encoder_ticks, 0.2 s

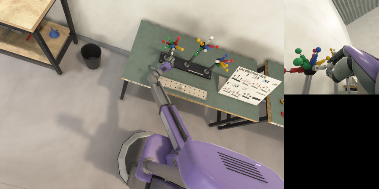R joints -29 64 206 -130 -80 157, 782 221 922, 97 -23 -6, -5 -43 90, 16, tips 15 31 121, 25 62 122, 7 62 122, -8 29 64, -17 31 56. Torso joints 629. Base. Camera -45 424 1960, 38 -7 -92, 31 -93 20
1716,2776,206,567,1139,3838,16,15,31,121,25,62,122,7,62,122,-8,29,64,-17,31,56,629,0,0,2048

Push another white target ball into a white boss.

1718,2778,210,566,1141,3838,1,19,61,107,21,46,117,6,47,115,-8,29,63,-16,31,57,629,0,0,2048
